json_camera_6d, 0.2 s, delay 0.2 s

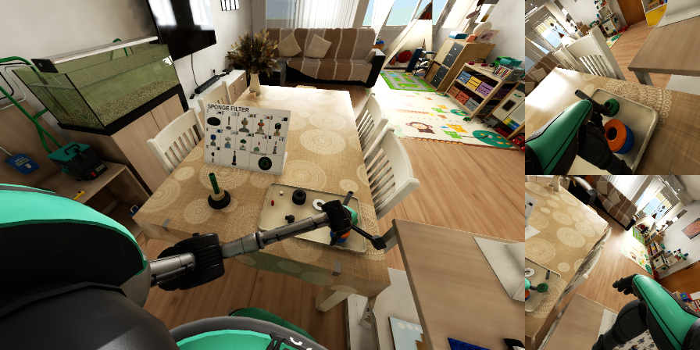R 490 -27 207, 2 71 71, 39 -66 64, 96, tips 15 -12 123, 21 106 124, 4 106 125, -13 107 122, -28 104 102. L 273 193 607, 5 72 69, -70 52 -49, 69, tips 15 11 123, 15 -103 125, 6 -44 74, -10 -40 65, -21 -39 59. Base. Head 23 42. Camera 614, -2 -71 -71
{"right": {"position": [0.490, -0.027, 0.207], "rotation": [-0.921, -0.259, 0.290, 0.388, -0.660, 0.643], "gripper": 0.096, "thumb": [0.015, -0.012, 0.123], "index": [0.021, 0.106, 0.124], "middle": [0.004, 0.106, 0.125], "ring": [-0.013, 0.107, 0.122], "little": [-0.028, 0.104, 0.102]}, "left": {"position": [0.273, 0.193, 0.607], "rotation": [0.713, 0.461, -0.529, -0.700, 0.517, -0.492], "gripper": 0.069, "thumb": [0.015, 0.011, 0.123], "index": [0.015, -0.103, 0.125], "middle": [0.006, -0.044, 0.074], "ring": [-0.010, -0.040, 0.065], "little": [-0.021, -0.039, 0.059]}, "base": [0.000, 0.000, 0.000], "head": [0.401, 0.733]}

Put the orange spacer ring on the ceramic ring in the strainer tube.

{"right": {"position": [0.490, -0.027, 0.207], "rotation": [-0.921, -0.259, 0.290, 0.388, -0.660, 0.643], "gripper": 0.096, "thumb": [0.015, -0.012, 0.123], "index": [0.021, 0.106, 0.124], "middle": [0.004, 0.106, 0.125], "ring": [-0.013, 0.107, 0.122], "little": [-0.028, 0.104, 0.102]}, "left": {"position": [0.273, 0.193, 0.607], "rotation": [0.713, 0.461, -0.529, -0.700, 0.518, -0.492], "gripper": 0.072, "thumb": [0.015, 0.011, 0.123], "index": [0.015, -0.106, 0.124], "middle": [0.006, -0.044, 0.073], "ring": [-0.010, -0.040, 0.066], "little": [-0.021, -0.039, 0.060]}, "base": [0.000, 0.000, 0.000], "head": [0.400, 0.733]}
